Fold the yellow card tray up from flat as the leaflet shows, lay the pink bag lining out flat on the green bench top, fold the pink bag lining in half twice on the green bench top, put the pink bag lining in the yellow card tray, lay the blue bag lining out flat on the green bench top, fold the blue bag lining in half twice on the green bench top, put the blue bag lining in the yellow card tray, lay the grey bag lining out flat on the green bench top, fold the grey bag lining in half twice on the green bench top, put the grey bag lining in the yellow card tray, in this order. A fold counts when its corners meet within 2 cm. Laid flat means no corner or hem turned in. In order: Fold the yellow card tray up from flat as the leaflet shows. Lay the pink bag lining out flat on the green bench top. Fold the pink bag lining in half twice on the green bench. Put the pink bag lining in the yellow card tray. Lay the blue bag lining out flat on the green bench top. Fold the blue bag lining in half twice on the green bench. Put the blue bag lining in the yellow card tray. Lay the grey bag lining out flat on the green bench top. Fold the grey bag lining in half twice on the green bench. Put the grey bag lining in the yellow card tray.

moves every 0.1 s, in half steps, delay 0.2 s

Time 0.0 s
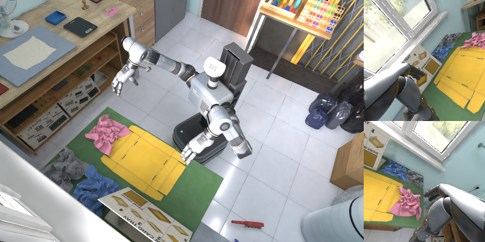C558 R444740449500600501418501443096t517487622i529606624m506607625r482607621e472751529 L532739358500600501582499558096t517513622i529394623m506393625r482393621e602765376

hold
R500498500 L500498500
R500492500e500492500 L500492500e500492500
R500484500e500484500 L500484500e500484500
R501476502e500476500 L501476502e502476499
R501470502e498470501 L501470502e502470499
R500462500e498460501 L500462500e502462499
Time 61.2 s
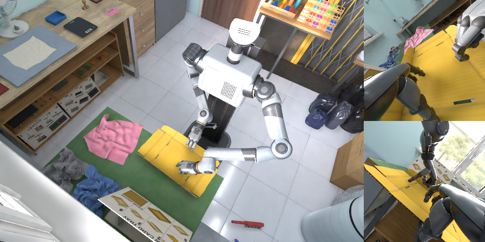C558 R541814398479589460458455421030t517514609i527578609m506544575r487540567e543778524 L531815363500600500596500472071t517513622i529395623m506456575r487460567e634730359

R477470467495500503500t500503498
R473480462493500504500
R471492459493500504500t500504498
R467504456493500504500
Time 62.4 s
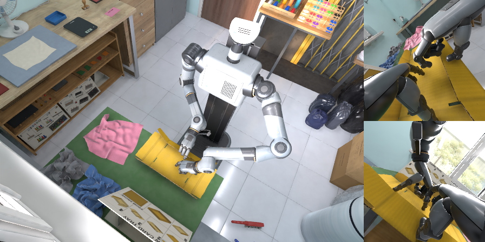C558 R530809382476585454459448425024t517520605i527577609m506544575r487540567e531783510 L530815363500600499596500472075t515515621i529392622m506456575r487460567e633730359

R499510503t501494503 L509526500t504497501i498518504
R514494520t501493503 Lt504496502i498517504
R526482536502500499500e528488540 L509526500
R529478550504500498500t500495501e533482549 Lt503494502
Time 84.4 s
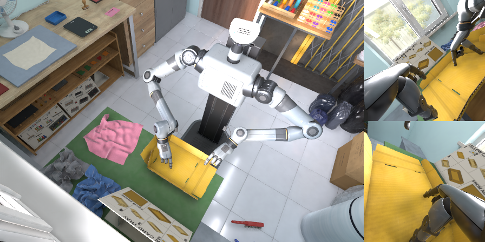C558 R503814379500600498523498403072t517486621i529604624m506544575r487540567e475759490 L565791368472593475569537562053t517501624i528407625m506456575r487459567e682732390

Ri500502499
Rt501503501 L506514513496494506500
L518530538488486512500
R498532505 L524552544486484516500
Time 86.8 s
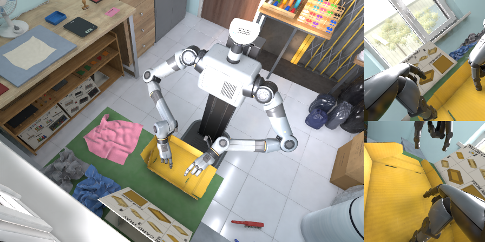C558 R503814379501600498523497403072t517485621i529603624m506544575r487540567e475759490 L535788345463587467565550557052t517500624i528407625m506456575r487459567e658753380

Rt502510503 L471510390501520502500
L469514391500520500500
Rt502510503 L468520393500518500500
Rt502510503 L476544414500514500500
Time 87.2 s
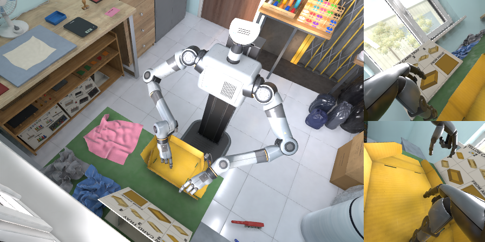C558 R503814379501600498523498403071t517486621i529603624m506544575r487540567e475759490 L529789322458587473573550547052t517500624i528407625m506456575r487459567e651747371

L485578447500510500500
Rt502510502 L504580494
Rt502509502 L526552539
L535516567
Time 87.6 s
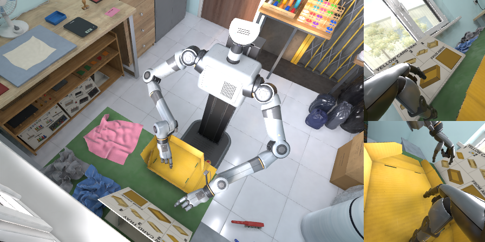C558 R503814379501600498523498403071t517486621i529603624m506544575r487540567e475759490 L526801312456587477576550541052t517500624i528407625m506456575r487459567e642752371

Rt501507502 L533492582
Rt501505501 L513486587502500499500t501503500
L487482587e525502515
L456482579t501503500e495508503
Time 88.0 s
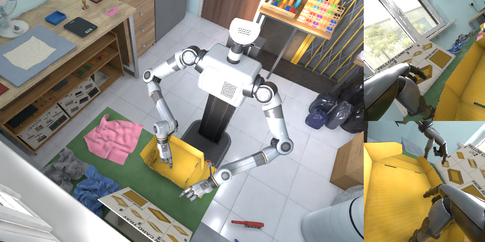C558 R503814379500600498523498403070t517488622i529603624m506544575r487540567e475759490 L533800328456587476576550541051t516499624i528407625m506456575r487459567e654755379

L435490567e465520497
L419502548e441528493
L414512529e428528493
L450496507
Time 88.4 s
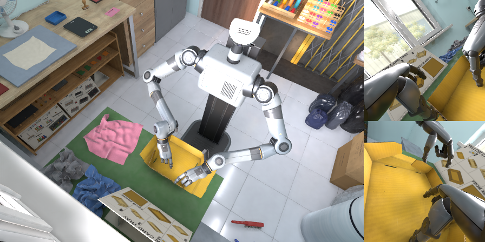C558 R503814379500600498523498403069t517488622i529603624m506544575r487540567e475759490 L521797343456587476576550541054t516502624i528407625m506456575r487459567e648759379

L512460492t501499500
Rt500504500 L560444491500498500500
L580450499500494500500t500498500
L584470513502488499500
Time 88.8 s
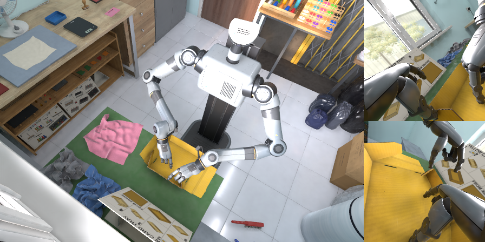C558 R503814379501600498523498403069t517488622i529603624m506544575r487540567e475759490 L520791344456587476576550542054t517502624i528407625m506456575r487459567e649755376

Rt501505501 L586492527502484499500e580484541
L588506535500482500500e577492554
Rt500505502 L589508537500480500500
L589508537502478499500
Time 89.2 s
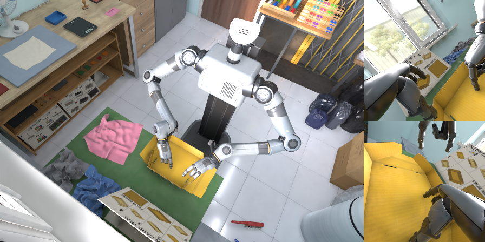C558 R503814379501600498523498403070t517487621i529603624m506544575r487540567e475759490 L539786349459587471571550550052t517500624i528407625m506456575r487459567e665751384

L589510537502478499500
L567508528499484498500
Rt500505501 L529506510
hold
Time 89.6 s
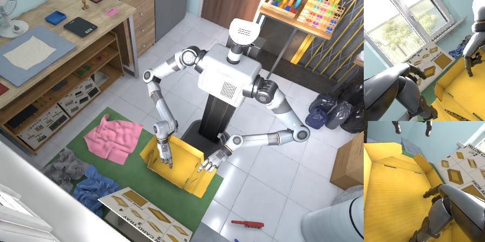C558 R503814379501600498522498403069t517487622i529603624m506544575r487540567e475759490 L558787357463587466563550559052t517500624i528407625m506456575r487459567e679748397

hold
hold
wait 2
L497506495
L496506493
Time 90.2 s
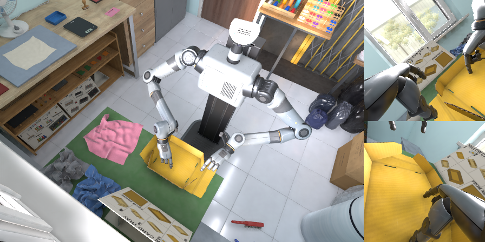C558 R503814379501600498522498403069t517488622i529603624m506544575r487540567e475759490 L558787357464587466563550559052t517500624i528407625m506456575r487459567e680748398

hold
hold
hold
Rt501504500
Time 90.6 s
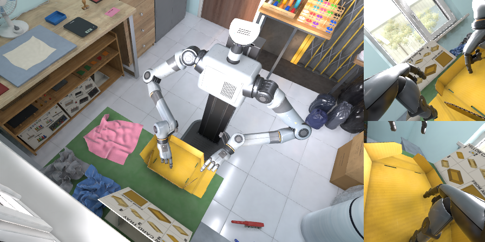C558 R503814379501600498522498403069t517488622i529603624m506544575r487540567e475759490 L558788357464587466563550559052t517500624i528407625m506456575r487459567e679748398

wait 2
Rt501505501
hold
Rt501505502
hold
L496502497
hold
Rt501505501
hold
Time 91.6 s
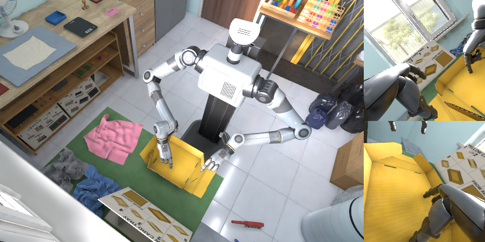C558 R503814379501600498523498403069t517488621i529603624m506544575r487540567e475759490 L558788357464587466563550559052t517500624i528407625m506456575r487459567e679748398

hold
hold
hold
hold
hold
hold
hold
Rt500504501
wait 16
L528526520497496504500e522502545
L554552543494494510500e539510594
L561572548492494511500e535518612
L550584538493494508500e519522598
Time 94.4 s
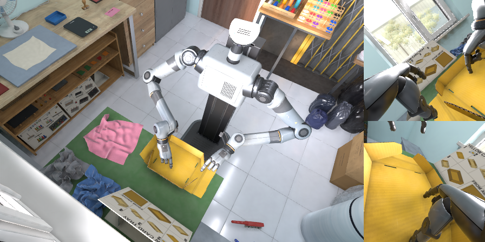C558 R503814379501600498523498403069t517488622i529603624m506544575r487540567e475759490 L562791360463585464561552560052t517500624i528407625m506456575r487459567e684749407

L529600524e498528565
L510604506e483534528
L491584482e472536498
L480552463e469532482
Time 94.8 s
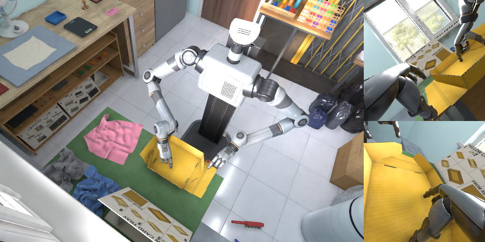C558 R503814379501600498522498403069t517488622i529603624m506544575r487540567e475759490 L571809367460582458556558559052t517500624i528407625m506456575r487459567e684755422

L473514453e474524479
L475482457e484514481
L480448472503500496500e499496480
L483422488504500494500e512476470
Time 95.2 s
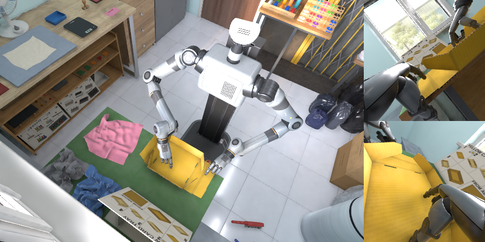C558 R503814379501600498522498403069t517488622i529603624m506544575r487540567e475759490 L567817360460582459556558559053t517501624i528407625m506456575r487459567e679760418

L476414501505500493500e509470454
L465420510507498492500t500495501e498474441
L451428519509498491500t499494501
Rt499503500 L442440526511500490500t499493501
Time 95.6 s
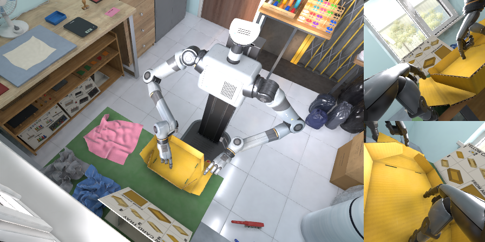C558 R503814379500600498522498402068t518489622i529603624m506544575r487540567e475759489 L563802359463584462558554561057t517505623i528407625m506456575r487459567e680755409

L433456531509500491500t500493501
L430472534507500492500t501494501
Rt499504501 L432492538505500493500e430548476
Rt498505501 L435508536
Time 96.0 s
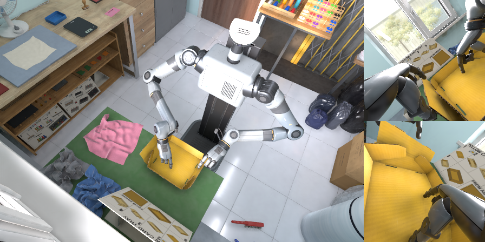C558 R503814379500600498522498402069t518488621i529603624m506544575r487540567e475759490 L551790366468588467561547564052t516500624i528407625m506456575r487459567e670761400

L447528528
L462536518t503499500
L490512503
L519484484504500500500t507501500
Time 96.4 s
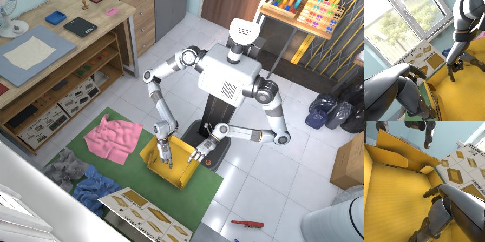C558 R503814379500600499522499402069t518488621i529603624m506544575r487540567e475759489 L540792373470590468562544565049t512497624i528407625m506456575r487459567e658769400

L539478470505500497500t508502501
Rt498505501 L552486461506500495500e551452482
L559494462511502490500t504502500e557436476
L559494467515508486500t502502500
